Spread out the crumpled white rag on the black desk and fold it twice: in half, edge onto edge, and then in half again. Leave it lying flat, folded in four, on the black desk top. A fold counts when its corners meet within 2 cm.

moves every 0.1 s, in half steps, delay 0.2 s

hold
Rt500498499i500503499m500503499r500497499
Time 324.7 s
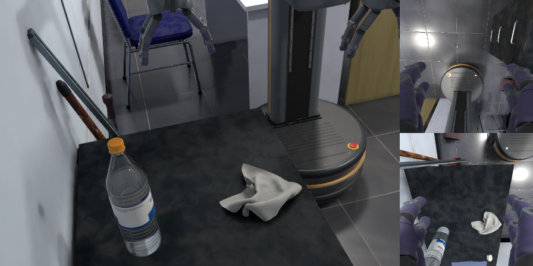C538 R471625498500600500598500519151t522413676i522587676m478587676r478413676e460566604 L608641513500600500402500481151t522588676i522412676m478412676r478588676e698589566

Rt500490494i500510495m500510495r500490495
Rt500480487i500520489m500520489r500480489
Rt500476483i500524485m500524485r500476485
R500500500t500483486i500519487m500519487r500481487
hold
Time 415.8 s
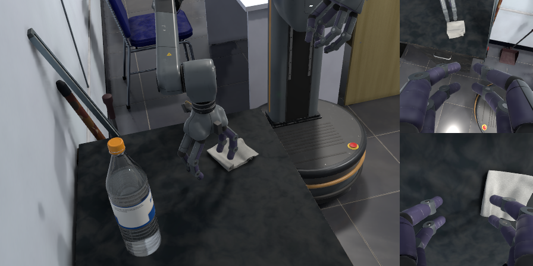C538 R486690463500600500578500562085t522448676i522552676m478553676r478447676e471599566 L571644528447581478462500592023t522521676i522479676m478479676r478521676e707612571

R522498515500504500500t500512500i500488500m500488500r500512500
R522498517501506501500t500512500i500488500m500488500r500512500
R522498517501506501500t500512500i500488500m500488500r500512500
R522500515501504499500t500512500i500488500m500488500r500512500
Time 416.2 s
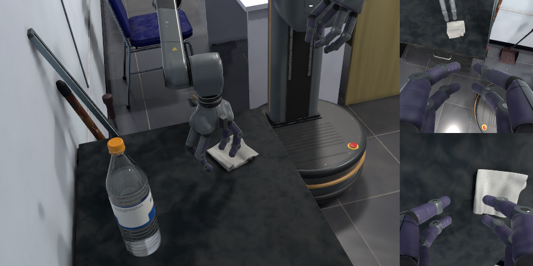C538 R491690467500600499580500560053t522465676i522537676m478537676r478463676e470598568 L571644528447581478462500592023t522521676i522479676m478479676r478521676e707612571

R522500515501504499500t500512500i500488500m500488500r500512500
R521500516500506500500t500505500i500489500m500489500r500511500
R522498517500506500500t500505500i500494500m500495500r500506500
R522498517500504500500t500501500i500499500m500499500r500501500
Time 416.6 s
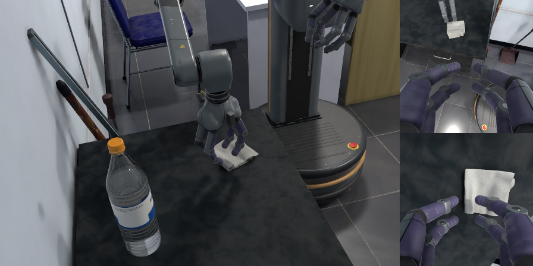C538 R496690470500600500583500556023t522480676i522522676m478523676r478477676e469597570 L571644528447581478462500592023t522521676i522479676m478479676r478521676e707612571

R521500513501504499500t500507498i500492497m500492497r500508497
R513508507t500501500i500498500m500497500r500502500
R506514503t500505498i500492497m500493497r500508497
Rt500498501i500502501m500502501r500498501
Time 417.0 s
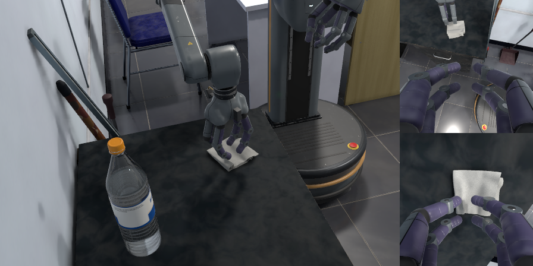C538 R500690473500600500584500554015t522483675i522517676m478518675r478482676e468597571 L571644528447581478462500592023t522521676i522479676m478479676r478521676e707612571

hold
Rm500503502
R500500500
hold
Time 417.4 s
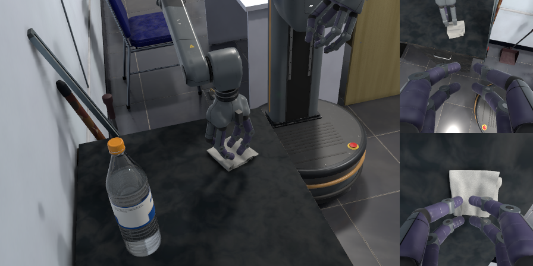C538 R501692474500600500585500553012t522484676i522515675m478516675r478484675e469597570 L571644528447581478462500592023t522521676i522479676m478479676r478521676e707612571

hold
R500512500
R500526500
R500528500e499512496
R500522500
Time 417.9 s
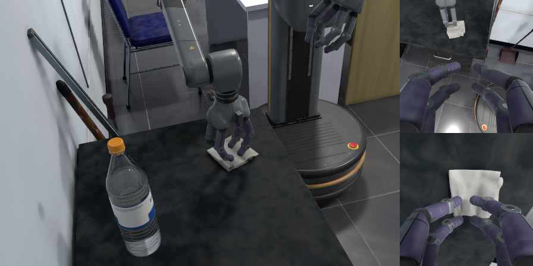C538 R501695473500600500585499553014t522483676i522516676m478517676r478484676e469598570 L571644528447581478462500592023t522521676i522479676m478479676r478521676e707612571

R499516501
R500510500
hold
hold
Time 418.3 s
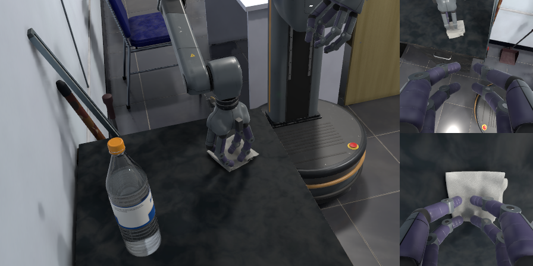C538 R501698473500600500585500553014t522483676i522516676m478517676r478484676e469599569 L571644528447581478462500592023t522521676i522479676m478479676r478521676e707612571

R497502500
R493502498r500499501
R487502495
R483502494r500498501
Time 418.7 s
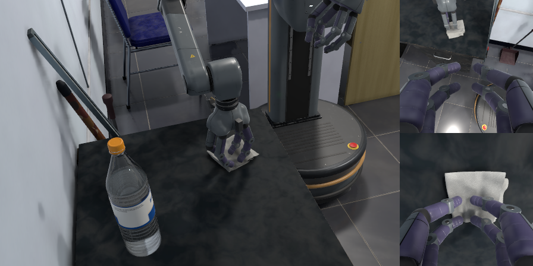C538 R500699473500600500584500553014t522483676i522516676m478517676r478484675e469599569 L571644528447581478462500592023t522521676i522479676m478479676r478521676e707612571

R479502492
R475500491
R475500491r500497501
R475502491
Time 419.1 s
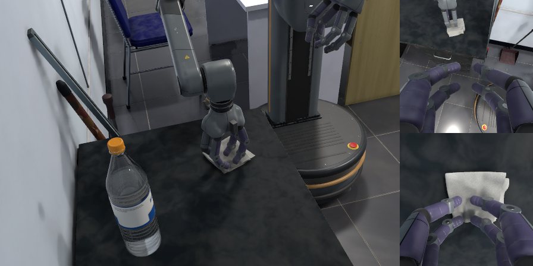C538 R496699472500600500584499554014t522483676i522516676m478517676r478485676e469600569 L571644528447581478462500592023t522521676i522479676m478479676r478521676e707612571

R475502491r500497501
R478500491
R482502493r500497501
R487502495
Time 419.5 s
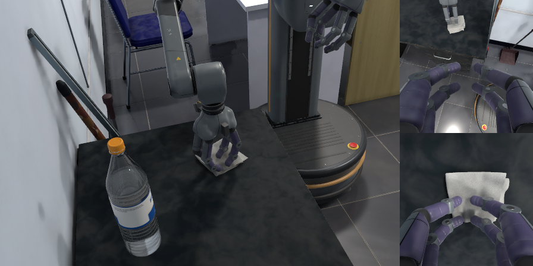C538 R490698470501600500584499553014t522483676i522516676m478517676r478484676e469601568 L571644528447581478462500592023t522521676i522479676m478479676r478521676e707612571

Rr500497501
R499502499
hold
hold
R503502500
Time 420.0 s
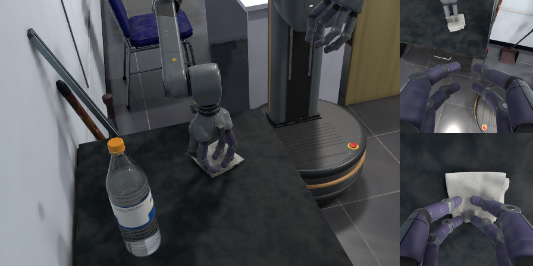C538 R489699469500600500585499553014t522483676i522516676m478517676r478483676e469601568 L571644528447581478462500592023t522521676i522479676m478479676r478521676e707612571

R507502502
R515502505
R523502506
R531502506
R538502508
